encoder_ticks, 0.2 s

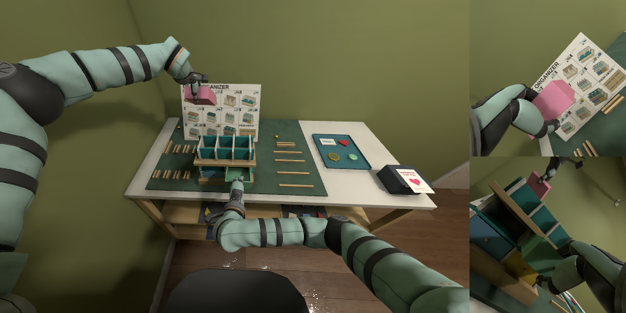R joints 46 15 -80 102 93 131 -133, 446 4 901, 68 -11 -72, 70 -16 69, 9, tips 13 28 103, 18 50 104, 3 51 103. L joints 104 48 -92 67 -119 64 -148, 687 169 1123, 9 1 -100, -100 0 -9, 10, tips 13 -27 104, 18 -49 104, 4 -50 103. Torso joints 286. Base. Camera 119 4 1414, 68 3 -73, 4 -100 0
2572,2220,1133,3211,3110,3540,533,9,13,28,103,18,50,104,3,51,103,3232,2590,1004,2808,699,2773,366,10,13,-27,104,18,-49,104,4,-50,103,286,0,0,2048

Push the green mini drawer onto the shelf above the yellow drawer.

2583,2223,1132,3202,3130,3531,549,0,14,38,100,18,47,103,3,49,103,3233,2590,1004,2809,699,2773,366,0,14,-37,101,17,-46,104,4,-49,103,286,0,0,2048
